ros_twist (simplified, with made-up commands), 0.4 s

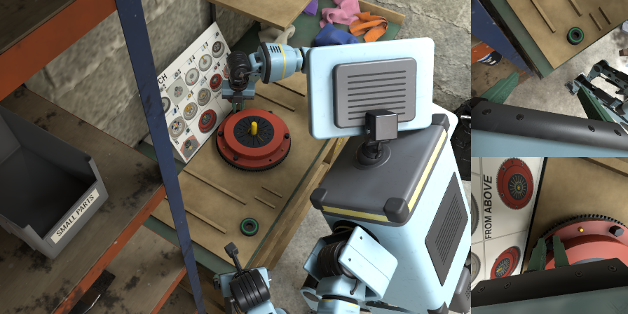R 640 -139 71, 0 0 -100, -86 -51 0, 14. L 289 398 154, 33 -35 -88, -72 -70 0, 110. Base. Camera 89 724 1237, 31 -48 -82, -84 -55 0

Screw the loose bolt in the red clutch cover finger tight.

right_twist: {linear: {x: 0.002, y: 0.001, z: 0.000}, angular: {x: 0.00, y: 0.00, z: 0.01}}
right_gripper: {position: 0.029}
left_twist: {linear: {x: 0.000, y: 0.000, z: 0.000}, angular: {x: 0.00, y: 0.00, z: 0.00}}
left_gripper: {position: 0.110}
cmd_vel: {linear: {x: 0.000, y: 0.000}, angular: {z: 0.000}}
